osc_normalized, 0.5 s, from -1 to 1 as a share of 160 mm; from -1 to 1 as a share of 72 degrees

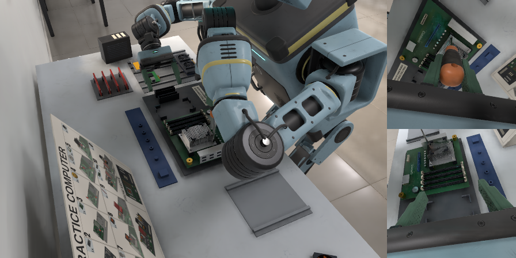R 397 -137 130, 0 82 -57, 100 1 0, 90. L 331 101 210, 1 0 -100, 92 40 1, 31. Base. Camera 659 735 732, -29 -69 -66, -92 40 -2

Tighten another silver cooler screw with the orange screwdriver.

[0.000, 0.000, 0.000, 0.000, 0.000, 0.000, -0.64, -0.003, 0.004, 0.022, -0.001, -0.001, 0.031, 1.00, 0.000, 0.000, 0.000]
